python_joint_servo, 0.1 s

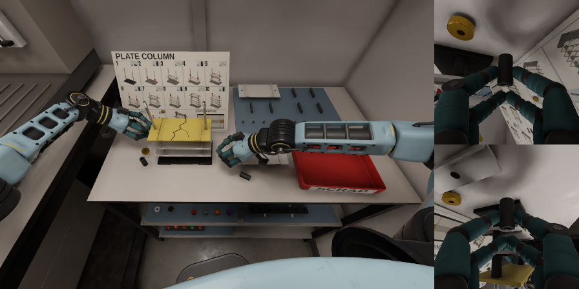R joints 72 68 -99 124 -120 30 103, 453 -120 70, 41 56 -72, -80 60 1, 12, tips 18 -13 131, 19 15 131, -19 6 128, -19 -6 128. L joints 73 29 -84 46 -54 64 10, 628 129 69, 9 -69 -72, 99 14 -1, 12, tips 18 13 131, 19 -16 131, -19 -7 128, -19 5 128. Torso joints 764. Base. Camera 127 -18 575, 58 -14 -80, -24 -97 0
right.servo_j([1.252, 1.182, -1.722, 2.167, -2.095, 0.520, 1.797])
right.gripper.move(0.012)
right.move_thumb(0.018, -0.013, 0.131)
right.move_index(0.019, 0.015, 0.131)
right.move_middle(-0.019, 0.006, 0.128)
right.move_ring(-0.019, -0.006, 0.128)
left.servo_j([1.269, 0.500, -1.472, 0.797, -0.946, 1.112, 0.169])
left.gripper.move(0.012)
left.move_thumb(0.018, 0.013, 0.131)
left.move_index(0.019, -0.016, 0.131)
left.move_middle(-0.019, -0.007, 0.128)
left.move_ring(-0.019, 0.005, 0.128)
torso.move(0.764)
base.move(0.000, 0.000, 0.000)

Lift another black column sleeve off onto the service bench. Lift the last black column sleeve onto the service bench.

right.servo_j([1.252, 1.159, -1.769, 2.144, -2.164, 0.488, 1.849])
right.gripper.move(0.000)
right.move_thumb(0.018, -0.005, 0.127)
right.move_index(0.019, 0.000, 0.125)
right.move_middle(-0.019, 0.001, 0.126)
right.move_ring(-0.019, -0.001, 0.125)
left.servo_j([1.244, 0.477, -1.470, 0.752, -0.945, 1.100, 0.135])
left.gripper.move(0.000)
left.move_thumb(0.018, 0.003, 0.127)
left.move_index(0.019, -0.001, 0.125)
left.move_middle(-0.019, -0.001, 0.125)
left.move_ring(-0.019, -0.001, 0.125)
